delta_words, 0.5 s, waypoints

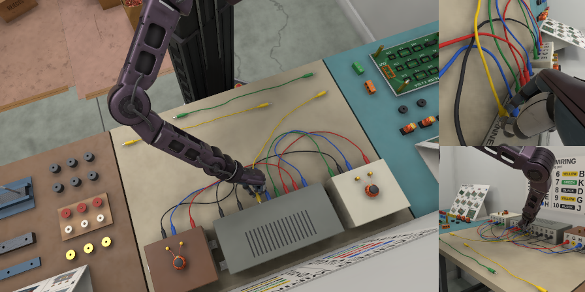R 69 922 196, 20 80 -56, 94 0 34, 1, tips 13 30 104, 14 49 105, 6 37 57, -8 35 50, -18 34 46. Base. Camera 965, -5 93 36, 100 5 0

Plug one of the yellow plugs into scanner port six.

R near 1 open 4t500497500i500503500m500500501r500500500l500500500 B500500500
